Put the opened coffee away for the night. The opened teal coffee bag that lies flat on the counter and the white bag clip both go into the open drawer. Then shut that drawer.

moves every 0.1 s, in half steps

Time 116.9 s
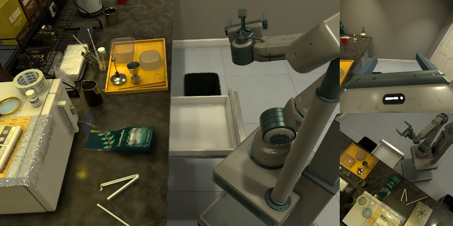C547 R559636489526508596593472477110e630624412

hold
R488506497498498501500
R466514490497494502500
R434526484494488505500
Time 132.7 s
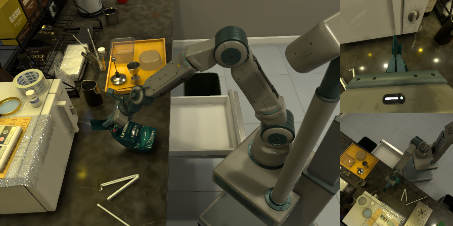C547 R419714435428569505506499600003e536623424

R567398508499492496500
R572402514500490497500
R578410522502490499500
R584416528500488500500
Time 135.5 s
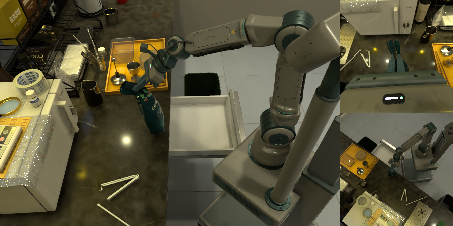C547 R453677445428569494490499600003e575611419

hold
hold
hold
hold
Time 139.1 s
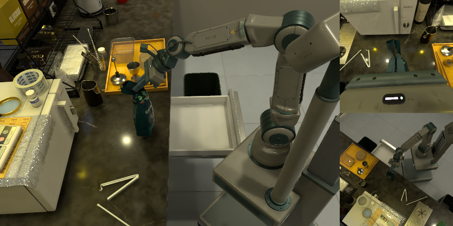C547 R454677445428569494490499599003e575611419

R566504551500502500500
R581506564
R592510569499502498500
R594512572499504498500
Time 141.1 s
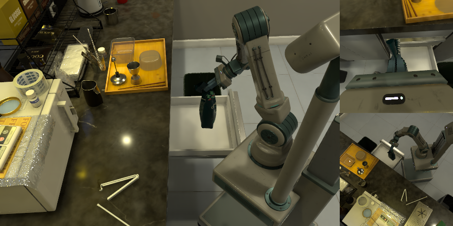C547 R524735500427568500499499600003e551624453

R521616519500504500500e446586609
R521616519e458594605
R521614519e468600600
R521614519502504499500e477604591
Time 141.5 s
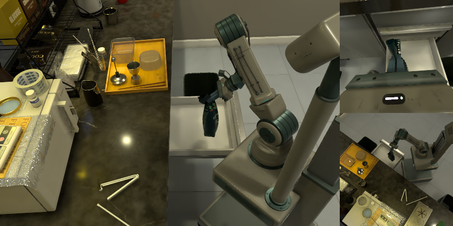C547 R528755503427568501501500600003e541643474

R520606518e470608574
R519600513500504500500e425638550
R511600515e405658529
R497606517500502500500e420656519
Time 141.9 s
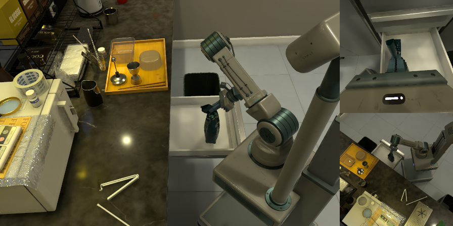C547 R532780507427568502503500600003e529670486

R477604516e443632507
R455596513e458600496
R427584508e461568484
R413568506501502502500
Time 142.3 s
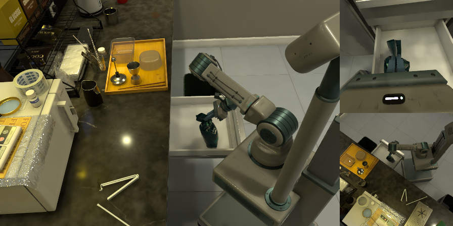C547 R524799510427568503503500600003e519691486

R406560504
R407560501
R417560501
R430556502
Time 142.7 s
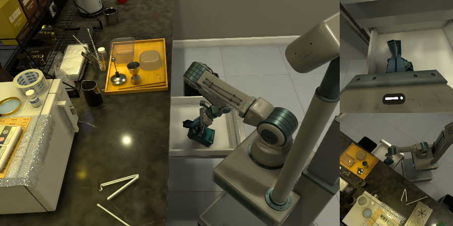C547 R507810510426567503504500600003e513699482

R440556502
R444556501
R446558500
R450560499501500502500
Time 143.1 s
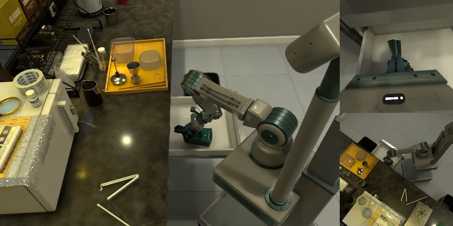C547 R495822511426567503504500600003e511708479

R451564501
R452564502
R455556503
R464546501
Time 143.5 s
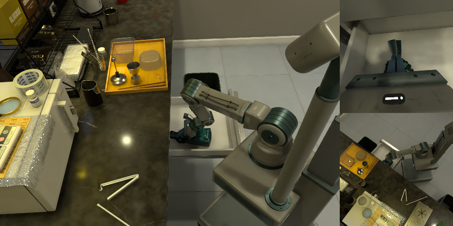C547 R484836511425567503504499600003e510719477

R477530499
hold
hold
hold
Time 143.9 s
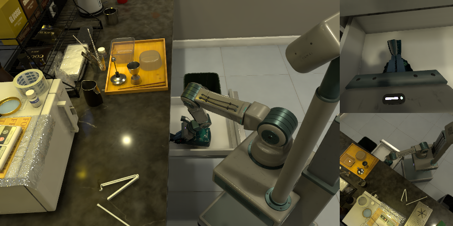C547 R481839511425567504504499600003e510722477

R500502500
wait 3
R500500500500500500540
R500498500500500500540
R498498501500500500540
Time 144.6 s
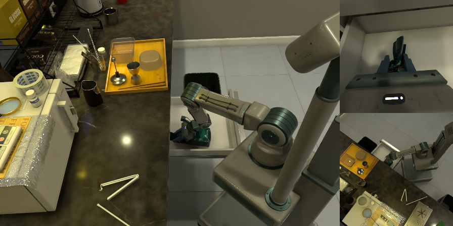C547 R481839511425567504504499600043e510722477

R498498501500500500521
R500496500
R504480499
R512460499500498500500
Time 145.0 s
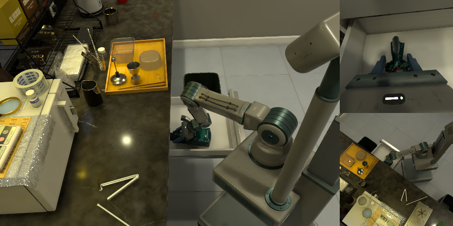C547 R482837511425567504504499600060e510721477

R519434499500496500500
R525418497500494500500
R531404495498494501500
R540400493498494501500
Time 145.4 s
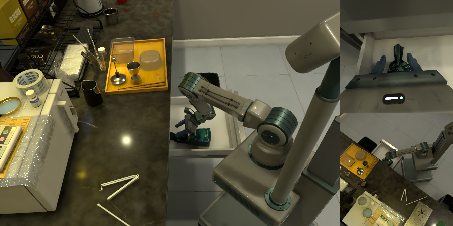C547 R486823510425567501501499600060e509707477

R546400492498494501500
R549402489501494502500
R552404487501494502500
R554406486500492500500
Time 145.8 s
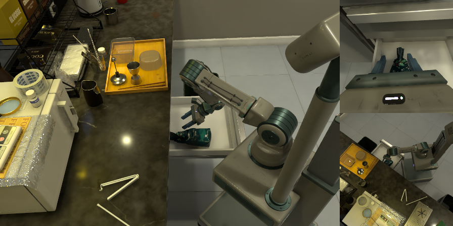C547 R497800508425566499497498600060e510690476

R555408484498492501500
R555410484498494501500
R554416486498494501500
R548424485500494500500
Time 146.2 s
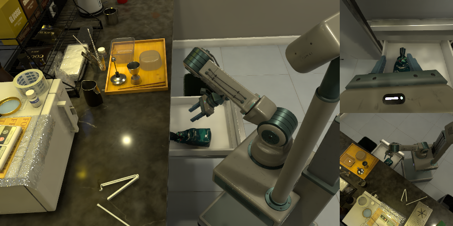C547 R508783505425566495493499600060e514675475

R539442489500494500500
R526460491e510472493
R513480498
hold
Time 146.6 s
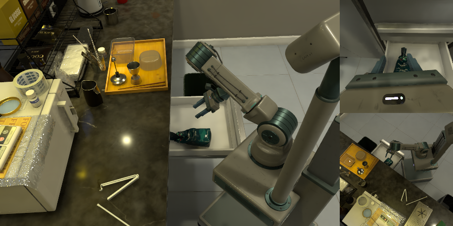C547 R513776503425566494491499600060e517668474

hold
hold
hold
R497480490500496500500
R495454479500492500500
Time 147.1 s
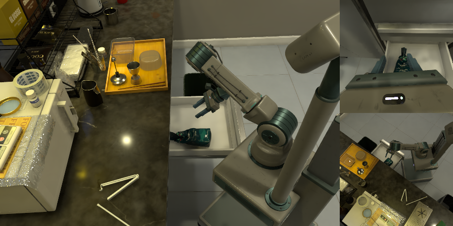C547 R512775503425566493490499599060e517667474

R490422465500486500500
R485404456500484500500e509414434
R478392446500482500500e514404418
R477390440500480500504e526402410
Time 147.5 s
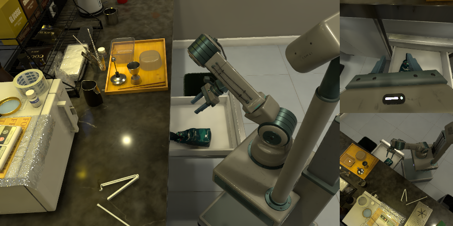C547 R510757494426566486480499598060e519651461

R474394437499480498500e538404406
R472398434499482498497e547408402
R467404430500484500500e556414400
R463408425500486500500e570420402
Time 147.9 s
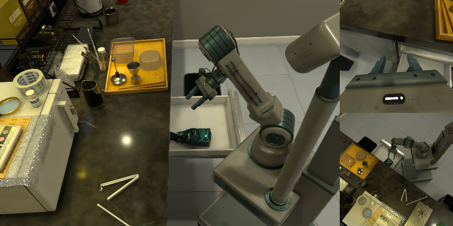C547 R504736481429566477468499595061e528632441

R460416421498486501500e582426406
R454422417498488501500e594434415
R449432413500490500500e603444428
R446440408500492500500e609450443
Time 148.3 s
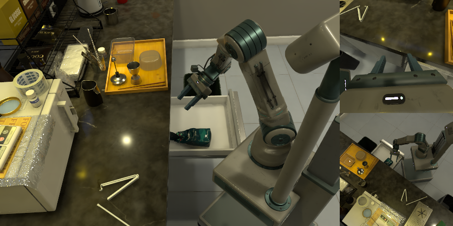C547 R495720465431566471460499592061e546619424

R443450405500494500500e609462463
R439460403e600472482
R437472400
R436482398
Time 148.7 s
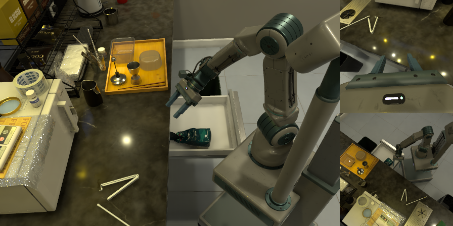C547 R483712445432566469458499591061e566612419

R434490399499502498500
R433494398
R432498396500504500500
R430500397
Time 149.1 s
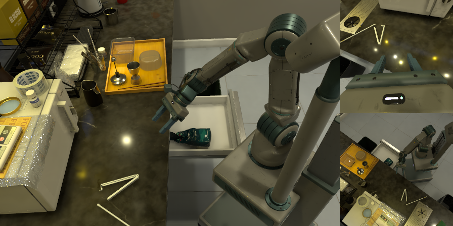C547 R469711425432567470459500591061e567612416

R432504399501504502500
R432510399e453512445
R430516400e446518436
R429520403e439524430
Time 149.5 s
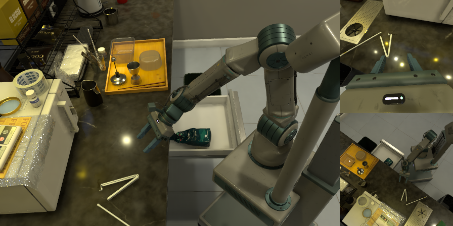C547 R456712404431567472461499592061e559615406

R433530411498500501500e438530431
R440534420e438534431
R453536438500498503500
R468528459
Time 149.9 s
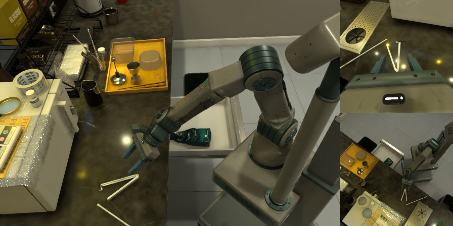C547 R444719388431567471461499592061e547621393

R484516482
hold
R501500502498500501500
hold
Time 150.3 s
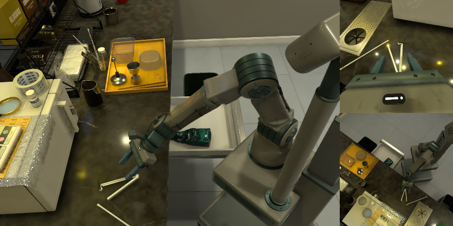C547 R442721385431566471460499592061e544623390

hold
hold
R492516496
R483534493
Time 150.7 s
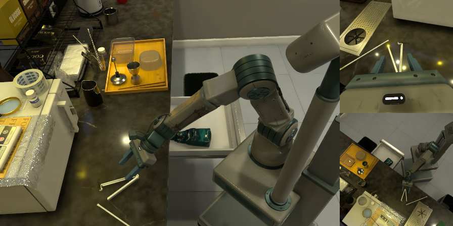C547 R441723385431566470460499592061e544623390

R475552489500498500500
R475556489
R481554491
R486546495
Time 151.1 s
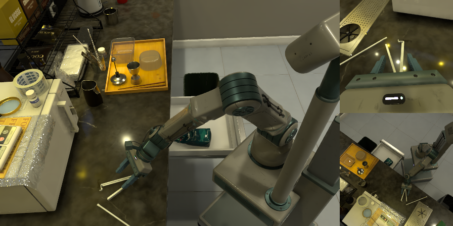C547 R436734383431566470460499591061e534631383

R493536497
R496530498
R499520498
R500508500500500500460
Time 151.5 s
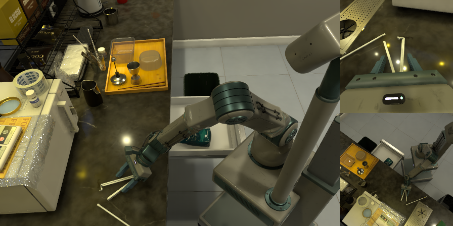C547 R435739382431566470460499591061e530635380

R501498502500500500460
R500496500500500500460
R500498500500500500490
R500500500500500500490
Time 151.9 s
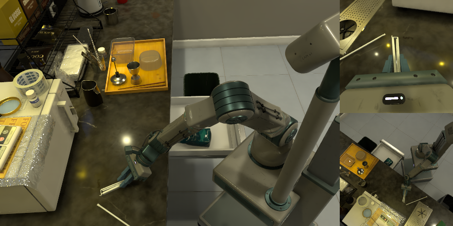C547 R435739382431566470460499591019e530635380

R500500500500500500491
R500500500500500500492
R500500500500500500492
R501500502500500500493
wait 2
R500500500
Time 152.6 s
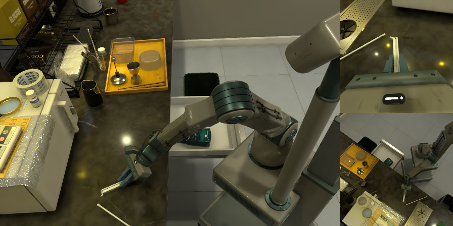C547 R435739383431566470460499591015e530635380

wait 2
R502478503
R507454510500502500500
R519424526500504500500
R531412542500506500500
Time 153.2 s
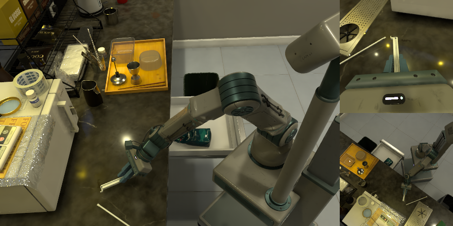C547 R437731385431566471461499592015e535629385

R545418561500506500500e576440564
R558436577500506500500e573448563
R564456585500506500500
R563468583500506500500
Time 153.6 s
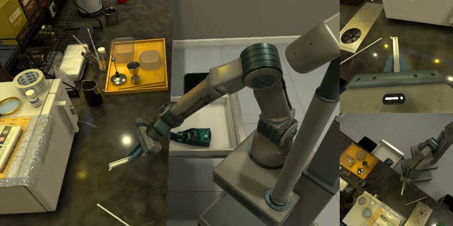C547 R446718396429565473464499593015e550618398

R550480565
R533488543
R515494521
R506498508500502500500
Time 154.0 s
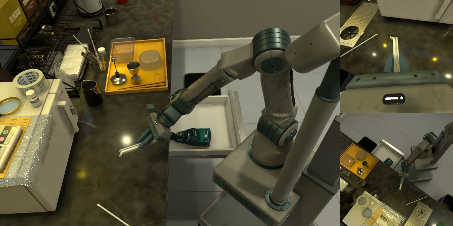C547 R455714408429565475466499594015e557615405

R501500502
hold
hold
R513502518500498500500
